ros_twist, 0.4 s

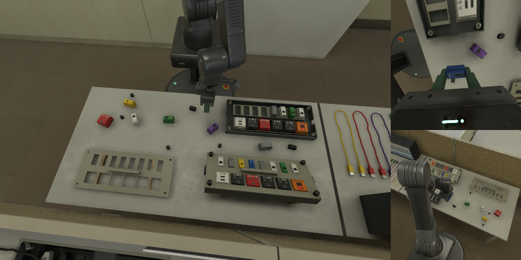R 442 72 803, 0 -1 -100, 100 -5 0, 44. Base. Camera 843 76 1430, -41 -6 -91, -10 99 -2

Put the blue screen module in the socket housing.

twist: {linear: {x: -0.026, y: 0.291, z: -0.002}, angular: {x: 0.00, y: 0.00, z: 0.05}}
gripper: {position: 0.032}
cmd_vel: {linear: {x: 0.000, y: 0.000}, angular: {z: 0.000}}
